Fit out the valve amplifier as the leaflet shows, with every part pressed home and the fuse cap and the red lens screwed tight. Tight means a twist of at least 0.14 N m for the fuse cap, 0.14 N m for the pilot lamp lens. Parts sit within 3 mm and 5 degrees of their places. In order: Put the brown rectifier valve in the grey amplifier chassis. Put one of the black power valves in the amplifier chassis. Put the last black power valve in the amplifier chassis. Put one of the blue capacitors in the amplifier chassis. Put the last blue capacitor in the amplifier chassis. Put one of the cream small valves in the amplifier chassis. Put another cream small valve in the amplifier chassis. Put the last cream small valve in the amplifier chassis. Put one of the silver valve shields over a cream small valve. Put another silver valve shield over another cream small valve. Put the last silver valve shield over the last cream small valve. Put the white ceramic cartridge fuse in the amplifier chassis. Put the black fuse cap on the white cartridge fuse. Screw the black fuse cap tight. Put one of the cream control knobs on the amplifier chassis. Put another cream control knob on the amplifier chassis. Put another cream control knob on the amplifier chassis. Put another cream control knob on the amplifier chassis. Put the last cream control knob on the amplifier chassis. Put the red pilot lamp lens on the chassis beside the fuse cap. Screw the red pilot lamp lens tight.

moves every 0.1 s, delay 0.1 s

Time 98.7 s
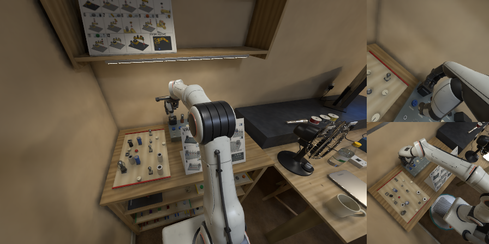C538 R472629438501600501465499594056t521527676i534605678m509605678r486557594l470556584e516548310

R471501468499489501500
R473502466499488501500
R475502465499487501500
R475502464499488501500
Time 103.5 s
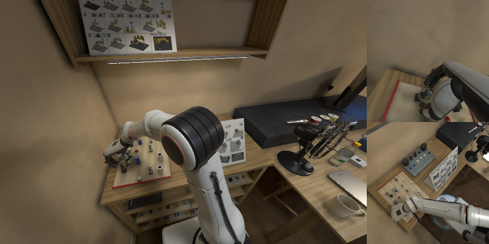C538 R407659354500600500401500512056t521527676i534605678m509605678r486557594l470556584e502543292

Rt501505500i500496500m500496500
hold
Rm500496500
Rt500504500i500496500m500496500
Rm500496500
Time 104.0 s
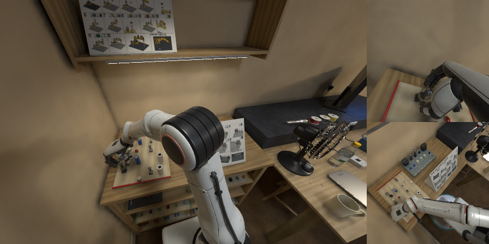C538 R407659354500600501401500512048t522532676i534601678m509601678r486557594l470556584e503543292

Rt500503500i500496500m500496500
Rt500504500i500496500m500496500
Rm500496500
Rt500504500i500496500m500496500
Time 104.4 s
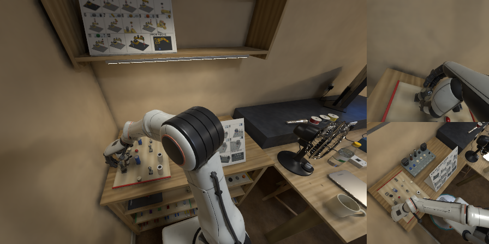C538 R407659354500600501401500512040t522535676i534596678m509596678r486557594l470556584e503543292

Rt500499500i500496500m500501500
hold
Rt500504499i499500500m500498499r500500499
Rt500506499i499501500r500500496l501501497
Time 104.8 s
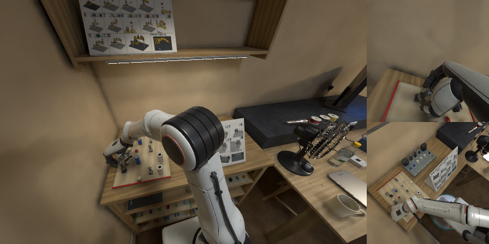C538 R407659354500600501401500512038t522535677i534593678m509596678r486557594l470556584e503543292

hold
Rr500500496l501500496
Rt500503500i500498500r500501496l500500497
Rl500501497
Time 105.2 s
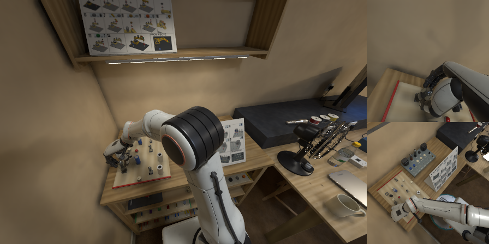C538 R407659354500600501401500512036t522537676i534595678m509595678r486557590l470556581e503543292

Rt500508498i500496499m499495499
R501498500t501517496i499492498m499491498r500501498l500501498
R501496500t502525493i498489497m499488496r500501497l500501497
R501494500t502525493i498488497m500488496r500501496l500501497
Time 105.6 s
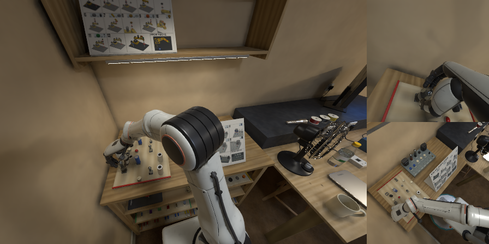C538 R407659354500600501401500512034t522538676i534593678m509594678r486558586l470557578e503543292

R501491499t502526492i498487496m500486495r500501496l500501497
R502489499r500501497l500501497
R502483499t501527492i498486496r500501497
R501475500r499502498
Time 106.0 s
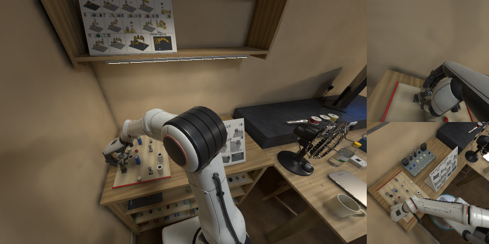C538 R407657354500600501401500512033t522539676i533593678m509594678r486559582l469559574e504542291

R501466500t502529491m499485494
R502460501t502530490i498485495m499484494
R506463506500502500500t502531490
R512472515499506500500
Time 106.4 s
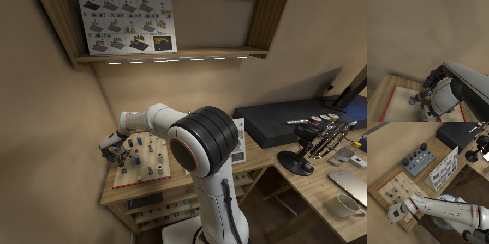C538 R407643354499600501401499512033t522540676i533593678m508594678r485561580l469559573e507540287

R518483524499510500500r500500499l500500499
R522491531500512500500
R525495534500513500500
R526496535500514500500
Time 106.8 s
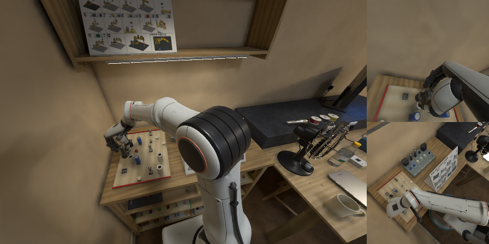C538 R413635364499600500403499525032t522540676i533593678m508594678r485561579l468559572e511539286

R527497535501515499500
R527497535501515499500
R527497535501514500500
R528496536501514500500
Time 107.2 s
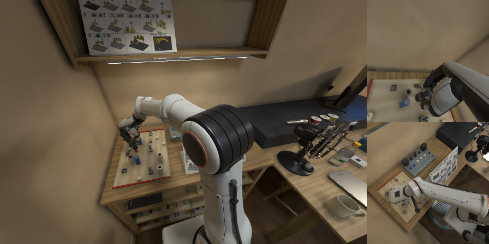C538 R424634379499600500411500545032t522540676i533593678m508594678r485561579l468559572e513540288

R527497536501514499500
R526497535501514499500
R527497535501514499500
R528497535501514499500
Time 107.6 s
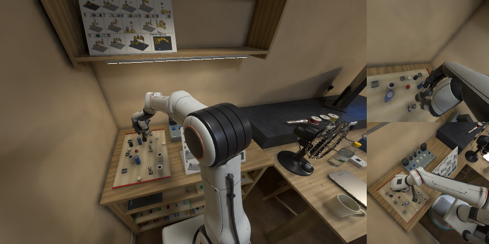C538 R434633393499600500421500561032t522540676i533593678m508594678r485561579l468559572e513540292

R529497533501515499500t501531491l501500500
R532497530501514499500
R534498526501513500500
R537498526502514500500
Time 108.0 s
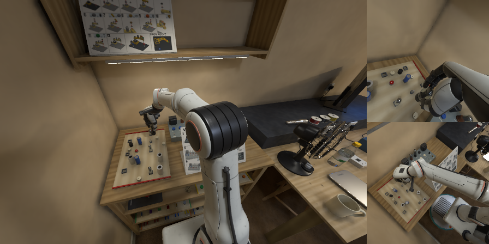C538 R448632409500600499438500578032t522540676i533593678m508594678r486561579l468559572e514542296

R538498524501514499500
R538498523501513499500
R538499523501513499500
R537498523501513499500
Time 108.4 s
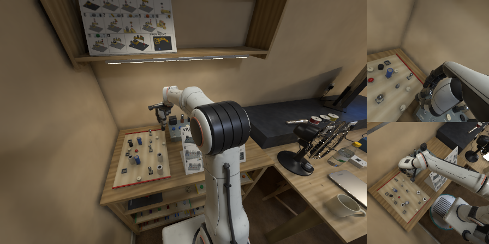C538 R462631419499600499453500588032t521540677i533593678m508594678r486561579l468559572e517542299

R537499523501514499500
R538499523501514499500
R537498523501513499500
R538498523500513499500
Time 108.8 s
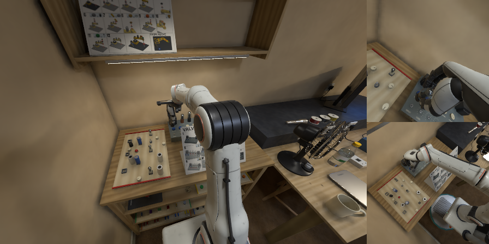C538 R478631429499600500472500596032t521540677i533593678m508594678r486561579l468559572e519544302

R538499523500512499500
R538499521501509499500
R539499521501507499500
R539499520501506499500t500530490i498485496m500484494
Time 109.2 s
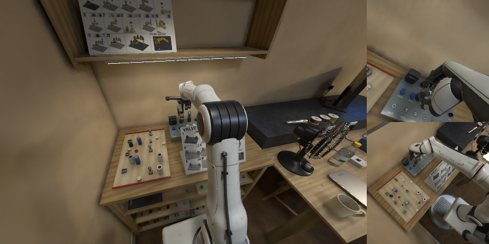C538 R496631441499600500491500600032t521540677i533593678m508594678r486561579l468559572e521547308

R540499520501506499500
R539499520501505499500
R539499521501505499500
R539500521500505499500
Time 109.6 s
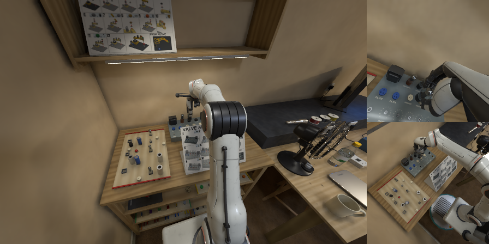C538 R513631450500600500500500600032t520540676i534592678m509594678r486561579l468559572e525550315

R533501523501505500500
R522504528501504500500
R512507532
R503511535
